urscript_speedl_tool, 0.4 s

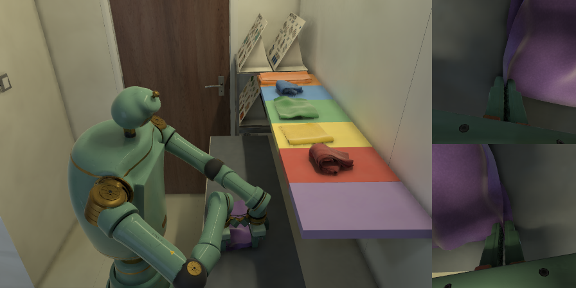R -5 901 840, 2 100 4, 10 4 -99, 5. L 114 901 852, -2 100 3, -11 -3 99, 3. Base. Camera 1767, -2 49 87, 100 3 0

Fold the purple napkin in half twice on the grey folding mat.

speedl(in_tool([0.003, -0.009, -0.041, -0.09, 0.01, 0.00]), a=5) # right
rq_move(247) # right
speedl(in_tool([0.000, 0.005, -0.037, 0.09, -0.01, -0.01]), a=5) # left
rq_move(248) # left
set_base([0.000, 0.000, 0.000])
